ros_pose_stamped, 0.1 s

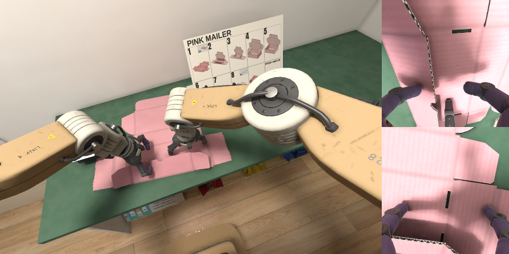R 490 -91 17, 18 0 -98, -1 -100 0, 118, tips 0 -67 146, 0 68 146. L 492 52 33, 15 -26 -95, 98 -11 18, 57, tips 0 33 131, 0 -41 129. Base. Camera 179 -48 610, 55 -12 -83, -31 -95 -7
right_pose: {position: {x: 0.4904, y: -0.0910, z: 0.0172}, orientation: {x: 0.996, y: -0.007, z: 0.092, w: 0.001}}
right_gripper: {position: 0.1177}
right_thumb: {thumb_x: 0.0000, thumb_y: -0.0667, thumb_z: 0.1460}
right_index: {index_x: 0.0000, index_y: 0.0676, index_z: 0.1464}
left_pose: {position: {x: 0.4920, y: 0.0521, z: 0.0330}, orientation: {x: 0.744, y: 0.650, z: -0.031, w: 0.149}}
left_gripper: {position: 0.0573}
left_thumb: {thumb_x: 0.0000, thumb_y: 0.0331, thumb_z: 0.1314}
left_index: {index_x: 0.0000, index_y: -0.0408, index_z: 0.1295}
base: {forward: 0.0000, left: 0.0000, turn_left: 0.000}

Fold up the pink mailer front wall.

right_pose: {position: {x: 0.4872, y: -0.0909, z: 0.0104}, orientation: {x: 0.996, y: -0.007, z: 0.087, w: 0.000}}
right_gripper: {position: 0.1164}
right_thumb: {thumb_x: 0.0000, thumb_y: -0.0668, thumb_z: 0.1468}
right_index: {index_x: 0.0000, index_y: 0.0653, index_z: 0.1469}
left_pose: {position: {x: 0.4958, y: 0.0551, z: 0.0275}, orientation: {x: 0.744, y: 0.647, z: -0.014, w: 0.167}}
left_gripper: {position: 0.0354}
left_thumb: {thumb_x: 0.0000, thumb_y: 0.0335, thumb_z: 0.1314}
left_index: {index_x: 0.0000, index_y: -0.0173, index_z: 0.1339}
base: {forward: 0.0001, left: 0.0000, turn_left: 0.000}
